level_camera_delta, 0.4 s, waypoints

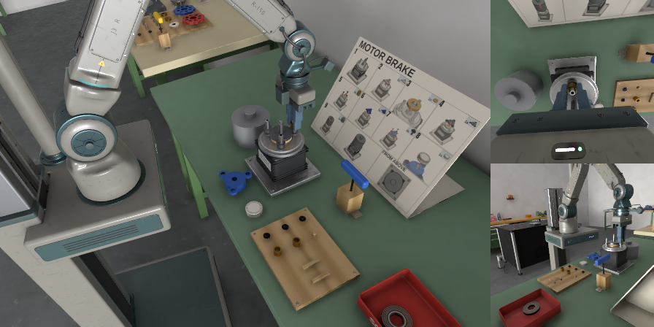R 81 583 742, 0 100 0, 44 0 -90, 17. Base. Camera 737, -6 70 72, 100 8 0

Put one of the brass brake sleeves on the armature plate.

R500500500500500500511 B500500500
